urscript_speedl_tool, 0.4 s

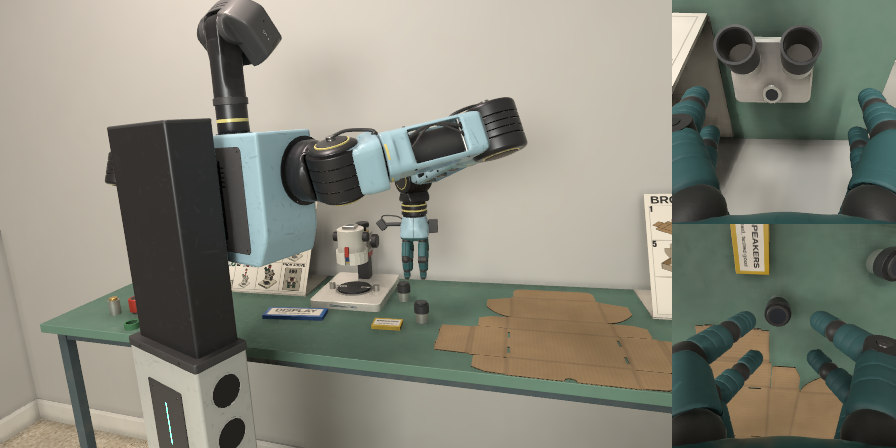R 170 351 1096, 0 100 0, 25 0 97, 41, tips 19 -29 131, 19 28 131, -19 28 131, -19 -27 131. L -580 364 1563, 0 100 0, -94 0 34, 112, tips 18 66 131, 19 -66 131, -19 -66 131, -19 67 131. Base. Camera 1262, -1 20 98, 100 7 0

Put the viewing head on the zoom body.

speedl(in_tool([-0.009, -0.007, 0.054, 0.00, 0.00, 0.00]), a=5) # right
rq_move(155) # right
set_thumb([0.000, -0.008, 0.002]) # right
set_index([0.000, 0.013, 0.004]) # right
set_middle([0.000, 0.013, 0.004]) # right
set_ring([0.000, -0.021, 0.004]) # right
speedl(in_tool([0.000, 0.000, 0.000, 0.00, 0.00, 0.00]), a=5) # left
rq_move(0) # left
set_thumb([0.000, 0.000, 0.000]) # left
set_index([0.000, 0.000, 0.000]) # left
set_middle([0.000, 0.000, 0.000]) # left
set_ring([0.000, 0.000, 0.000]) # left
set_base([0.000, 0.000, 0.000])
